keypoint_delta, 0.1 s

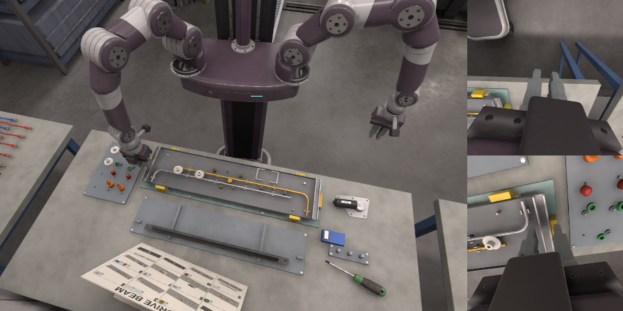R -376 923 501, 1 100 0, -97 1 24, 28. L 521 853 581, -1 100 0, 92 1 -39, 16. Base. Camera 1015, -2 87 50, 100 2 0

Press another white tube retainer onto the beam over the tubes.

R451500513498501501498500501 L500500500495500502504500498 B500500500
